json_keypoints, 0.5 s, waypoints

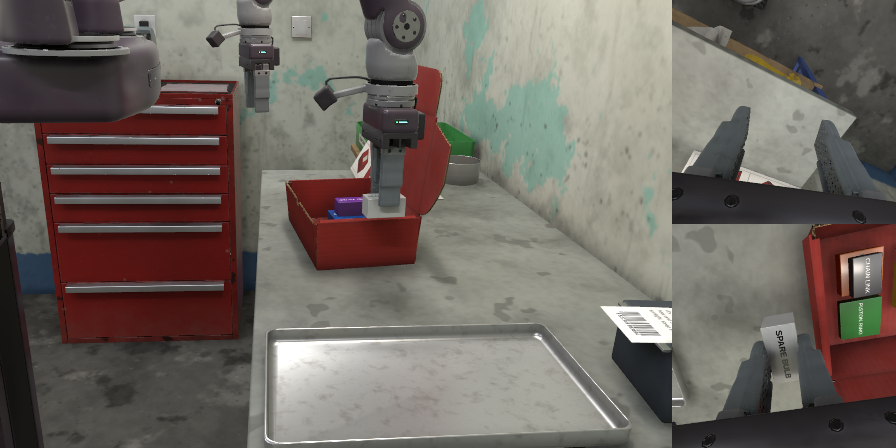R 450 -164 126, -1 -1 -100, 1 100 -1, 26. L 337 348 181, 1 1 -100, -14 99 0, 60. Base. Camera 177 -943 358, 24 92 -32, 97 -24 3
{"right": {"points": [450.7, -162.2, 246.0, 449.9, -186.7, 126.3, 450.2, -140.5, 125.8]}, "left": {"points": [335.3, 347.3, 300.9, 331.1, 387.7, 181.1, 342.7, 308.5, 180.8]}, "base": [0.0, 0.0, 0.000]}

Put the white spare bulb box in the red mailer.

{"right": {"points": [473.9, -58.9, 239.2, 474.2, -69.2, 119.2, 474.3, -49.0, 119.2]}, "left": {"points": [335.8, 348.1, 300.6, 331.4, 388.3, 180.8, 343.0, 309.1, 180.5]}, "base": [0.2, 0.1, 0.000]}
